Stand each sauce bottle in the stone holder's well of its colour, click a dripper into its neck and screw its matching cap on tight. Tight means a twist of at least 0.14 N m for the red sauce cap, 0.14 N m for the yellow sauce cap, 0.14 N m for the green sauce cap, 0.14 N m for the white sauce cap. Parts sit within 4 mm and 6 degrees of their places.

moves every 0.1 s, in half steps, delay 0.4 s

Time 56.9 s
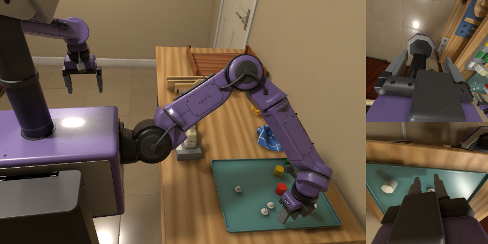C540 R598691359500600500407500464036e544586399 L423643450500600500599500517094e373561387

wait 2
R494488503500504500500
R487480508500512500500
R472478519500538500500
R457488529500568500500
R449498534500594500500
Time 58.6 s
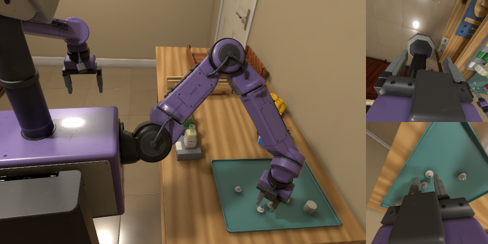C540 R582691370500600500420500561036e533581411 L423643450500600500599500517094e373561387

R500506500
R500516500
R500526500
R500532500
R500528502
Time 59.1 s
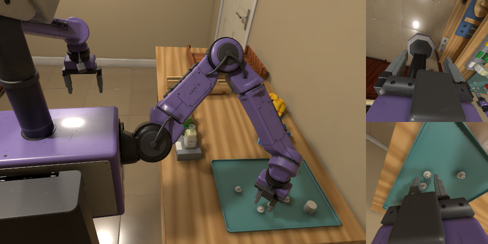C540 R581691370500600500422500562036e532581411 L423643450500600500599500517094e373561387

R500520500
R500510500
hold
hold
R498500500500500500464
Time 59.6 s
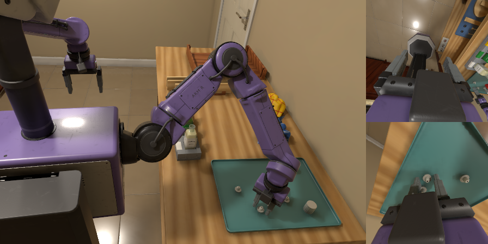C540 R582697371500600500422500562036e535583410 L423643450500600500599500517094e373561387

hold
hold
hold
hold
hold
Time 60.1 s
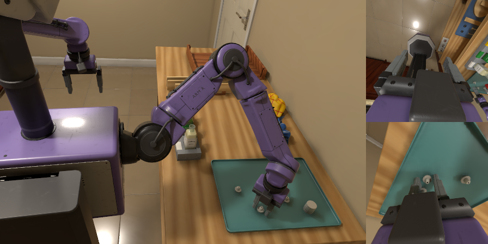C540 R581698371500600500422500562018e536584410 L423643450500600500599500517094e373561387

Re501494494
Re504484479
Re504474463
Re505470455
R500496500e502474460
R500486500e494482483
R498470502e482482504
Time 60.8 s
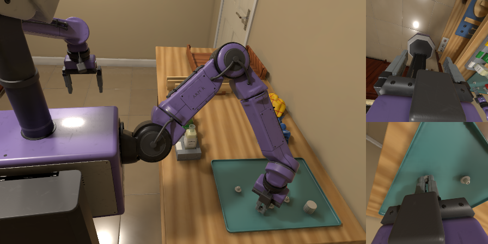C540 R581698371500600500422500562011e536582407 L423643450500600500599500517094e373561387

R489444513500496500500e460472521
R477426531500488500500
R454420559500474500500
R435426586500460500500
R419438604500446502500
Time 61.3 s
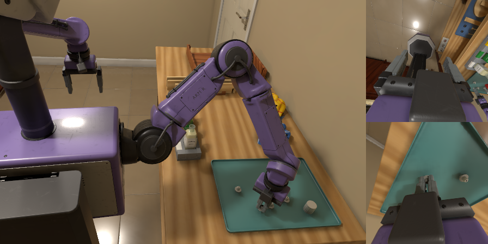C540 R581693371500600500421500562011e534576403 L423642450500600500599500517094e373561387

R411446608500436502500
R407452609500428502500
R405452607500424502500
R403452607500422502500
R401452606500422502500
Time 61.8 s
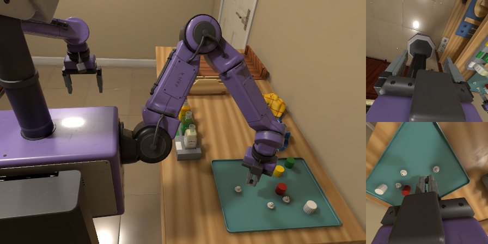C540 R569678387501600500408501539011e515567409 L422643450500600500599500517094e373561387

R401454606502422502500
R401454602502424504500e391496460
R398454600500430504500e404500454
R400456596500440504500e433492441
R409464585500452502500e468482433
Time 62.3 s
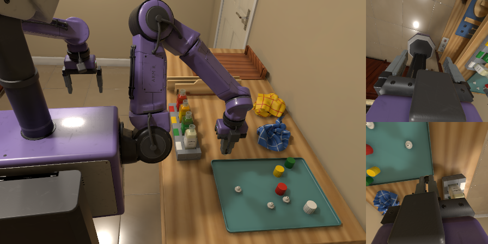C540 R548668411501600499402501482011e485560408 L422643450500600500599500517094e373561388

R425476569502466502500e495478440
R451494546502478502500e512482464
R473508525e520488484
R489512513
hold
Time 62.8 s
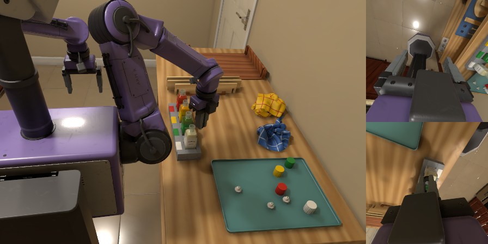C540 R526659431501600499421500439011e465559397 L422643450500600500599500517094e373561387

hold
hold
R498500498
R498506498
R498512498
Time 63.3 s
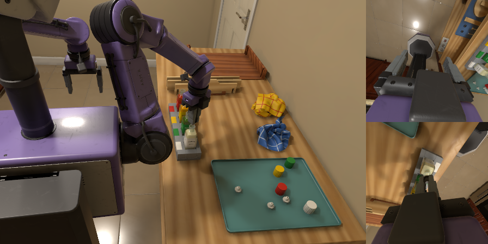C540 R522659436500600500425500434011e468556393 L423643450500600500599500517094e373561388

R500516500
R500516500
R500516500
R500516500
R500516500
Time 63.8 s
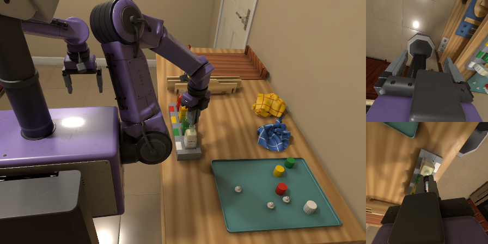C540 R521661436500600500425500434011e468556393 L423643450500600500599500517094e373561388

R500516500
R500514498
hold
R500504498
R500498500
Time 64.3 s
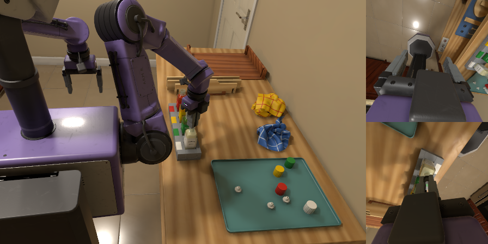C540 R521664436500600500425500434011e470557395 L423643450500600500599500517094e373561387

R500496500
hold
hold
hold
R498496500500500500525
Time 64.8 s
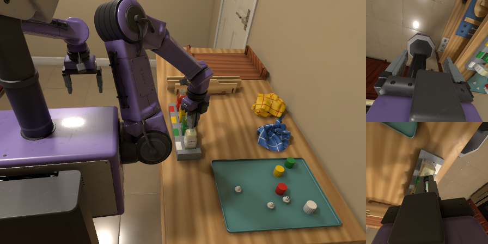C540 R522664436500600500425500434011e470557395 L423643450500600500599500517094e373561388

hold
hold
R500500498
R502494498
R504482496
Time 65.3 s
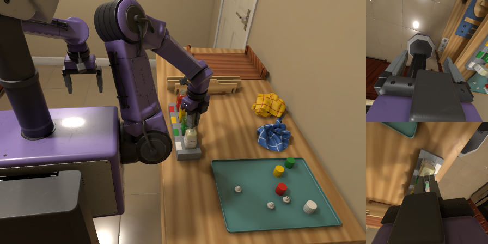C540 R521664436500600500425500434031e469557395 L423643450500600500599500517094e373561387

R517474486500504500500
R539472468500510500500
R564490445500526500500
R586516426500546500500
R595544413498564500500e564506547
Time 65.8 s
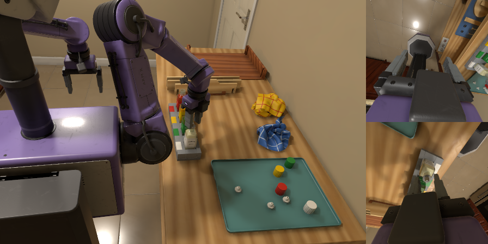C540 R522662435500600500425500434036e469557394 L423643450500600500599500517094e373561388

R596562407498578500500e572518570
R594570405498586498500e585524573
R590572404498590498500e601526561
R586572402498588498500
R581574398498584498500
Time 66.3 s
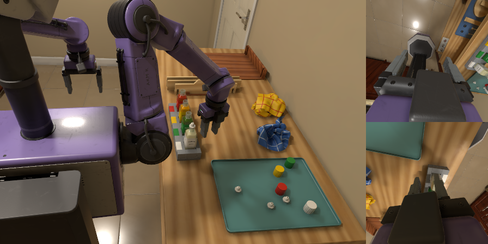C540 R538664421499600501409499459036e476555396 L423643450500600500599500517094e373561388

R572572405498572496500
R559566419498558496500
R542554439498540498500
R526542461500524498500
R512526479500512498500
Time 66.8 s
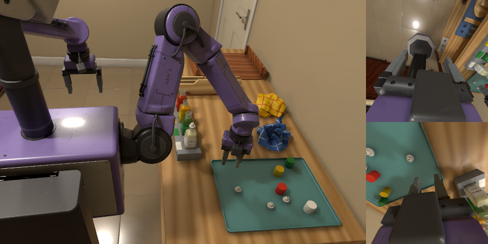C540 R557680400498600501403498524036e500561408 L423643450500600500599500517094e373561387

R505514491
hold
hold
hold
R500508500
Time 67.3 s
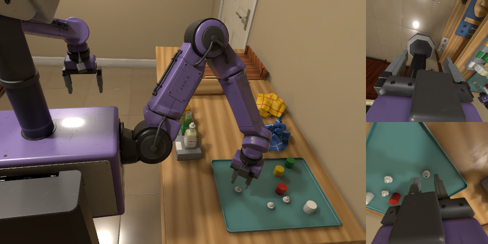C540 R565690390499600500412499547036e518567407 L423643450500600500599500517094e373561387

R500516500
R500528500
R502534502
R500530500
R502522500
hold
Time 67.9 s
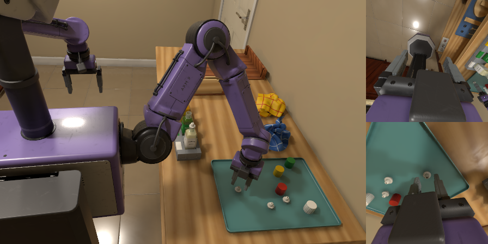C540 R565692390500600500412500547036e520568406 L422643450500600500599500517094e373561387

hold
R498500500
R498500500498500500464
hold
hold
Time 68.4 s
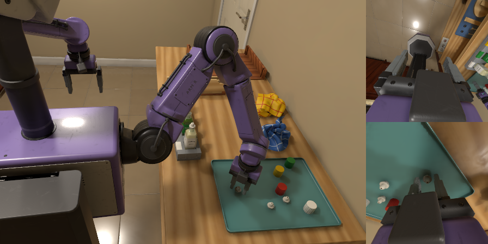C540 R565698390500600500412500547036e525571405 L423643450500600500599500517094e373561387

hold
hold
hold
R498486502
R497470508
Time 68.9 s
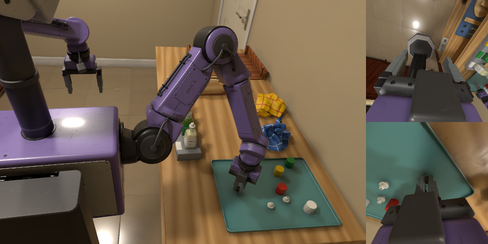C540 R565698390500600499412500547011e525571406 L423643450500600500599500517094e373561387

R489444525502492500500
R479424549502482500500
R464412578500464500500
R453412602500450500500
R440418615500436500500
R433426620500426502500
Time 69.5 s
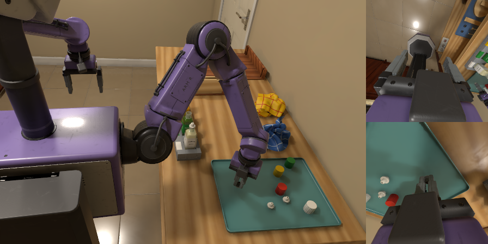C540 R564691393500600500411500545011e520568407 L423643450500600500599500517094e373561387

R427432623500418502500
R421436621500416502500
R415438620500414502500
R410438617502416502500
R406442613502420504500e443494472
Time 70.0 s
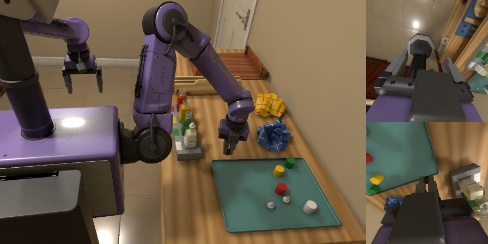C540 R552673416501600500400501502011e493561409 L422643450500600500599500517094e373561387

R403450609502428504500e453498479
R408468597500442502500
R418486581500456502500
R442506555500470502500
R467518532502482502500
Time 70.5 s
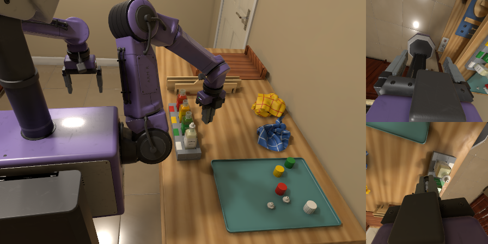C540 R533659441501600500418501442011e475559403 L422643450500600500599500517094e373561387

R487518513
R496510504
hold
hold
hold
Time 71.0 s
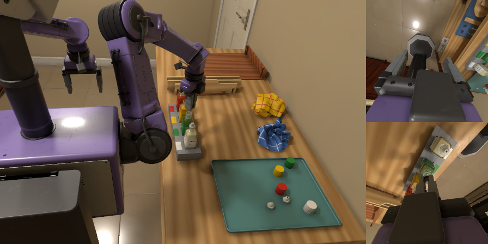C540 R519659455500600500437500422011e470560403 L422643450500600500599500517094e373561387

R498506500
R498512502
R500516500
R500516500
R500516500
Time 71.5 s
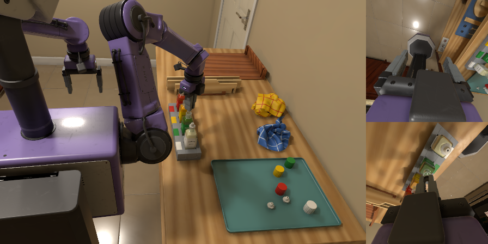C540 R519660455500600501437500422011e470560403 L422643450500600500599500517094e373561387

R500518500
R500518500
R500516500
R500512500
hold
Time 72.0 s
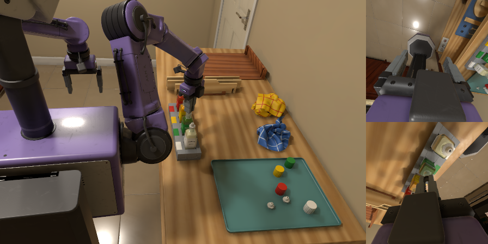C540 R519663456500600500437500422011e471561405 L423643450500600500599500517094e373561387

R498504500
R500496500
R500494500
hold
hold
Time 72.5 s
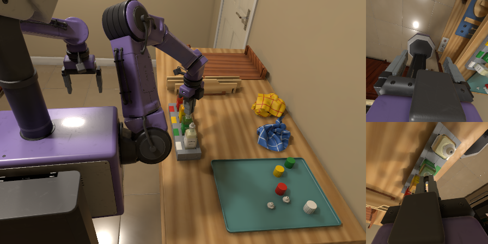C540 R519664455500600501437501422011e471561406 L422643449500600500599500517094e373561388

hold
hold
hold
R498498500500500500525
hold
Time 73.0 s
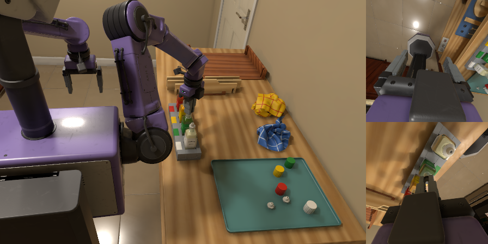C540 R519664455500600500437500422011e471561405 L423643450500600500599500517094e373561387

hold
hold
R500498500
R502488500
R508476497
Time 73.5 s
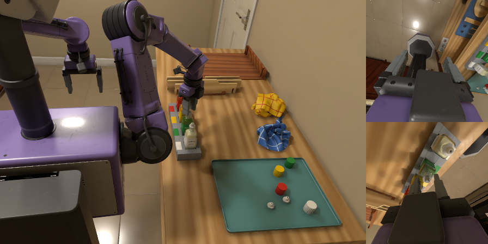C540 R518664456500600500437500422036e471561405 L423643450500600500599500517094e373561387

R532474480500506502500
R562482461500516502500
R594502441500530500500
R613522427500542500500
R620536416498552500500
R617540411498560500500
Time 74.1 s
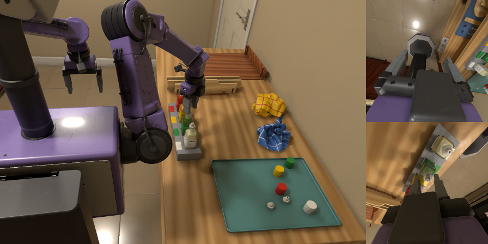C540 R522660454500600501436500423036e473559403 L422643450500600500599500517094e373561387

R614542405498566498500
R610540399500570498500
R605542394500572498500
R600542388498574498500
R596542385498576498500e586530515
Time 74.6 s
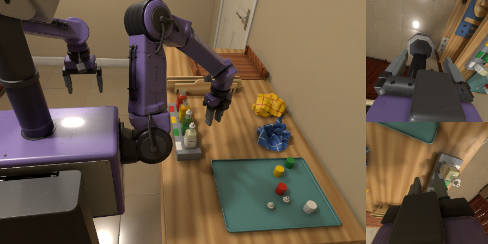C540 R544665439499600501415499447036e485560407 L423643450500600500599500517094e373561387

R591542381498574498500
R585542378498572496500
R581540374498568498500
R574540371498562498500
R568542372500556498500
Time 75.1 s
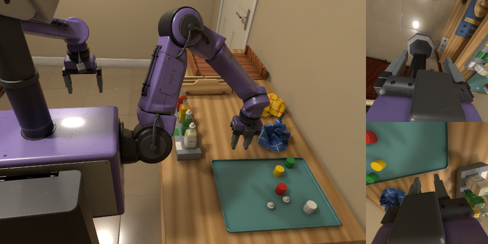C540 R569675413499600501400499505036e509565411 L423643450500600500599500517094e373561387

R556542385500544498500
R544538405500534498500
R527534437498520498500
R514530464498512498500
hold
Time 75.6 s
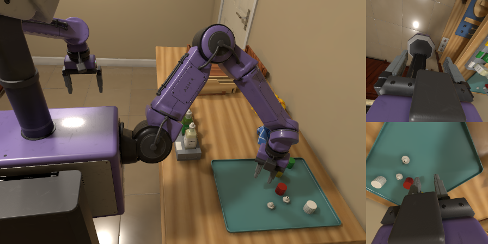C540 R585683389499600501412499548036e526572407 L423643450500600500599500517094e373561387

R502508498
R500502500500500498500
hold
hold
R500506500
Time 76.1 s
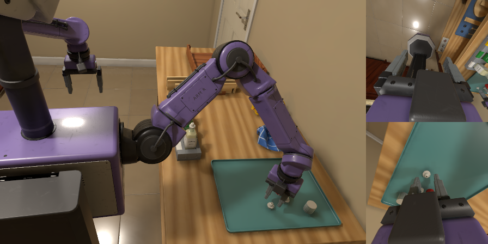C540 R591691375499600500422499562036e537578402 L423643450500600500599500517094e373561387

R500516500
R500528500
R502534500
R502530500
R500520500
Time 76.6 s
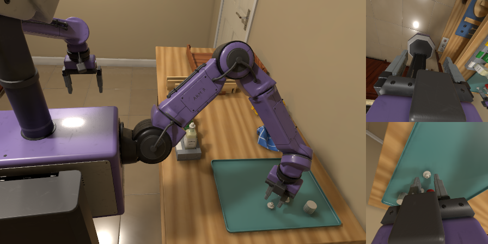C540 R591691375500600500421500562036e537578402 L423643450500600500599500517094e373561387

hold
R498504500
hold
R500500500500500500464
hold
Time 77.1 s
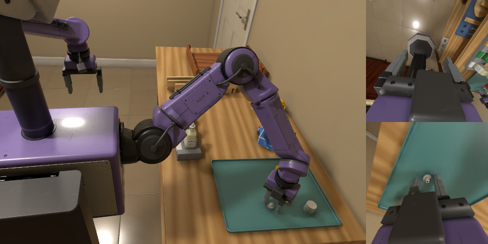C540 R592697375500600500421500562036e540581401 L423643450500600500599500517094e373561387

hold
hold
hold
hold
R498488502
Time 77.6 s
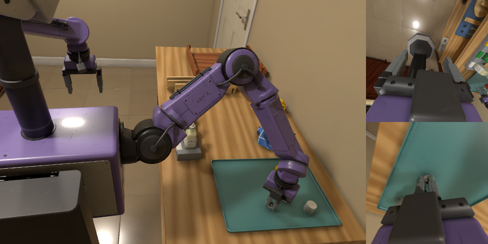C540 R591698375500600500421500562011e540581401 L423643450500600500599500517094e373561387

R499474508
R495452527500494500500
R492438551500490500500
R483430584500480500500
R476434609500470500500
R468444628500462500500
R460454633500456502500
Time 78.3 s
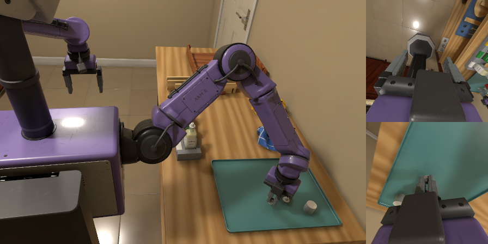C540 R591692378500600500420500560011e537579402 L423643450500600500599500517094e373561387

R454460634500452502500
R448464633500448502500
R442466631500444500500
R434466628502442500500e430486520
R427466625502440502500
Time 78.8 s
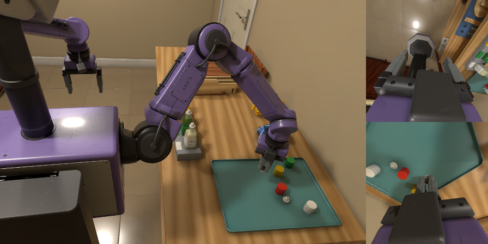C540 R585679403501600500408501538011e521571410 L423643450500600500599500517094e373561387

R421466619502440502500
R414466616500438502500
R408466611500440502500
R401466606500440502500
R394466600502442502500
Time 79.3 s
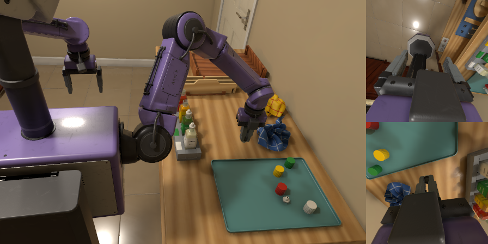C540 R568671434501600500400501490011e502567416 L423643450500600500599500517094e373561387

R390466593502446500500
R385466587502448500500
R382470581500454502500
R382474576500458502500
R392482564500466502500
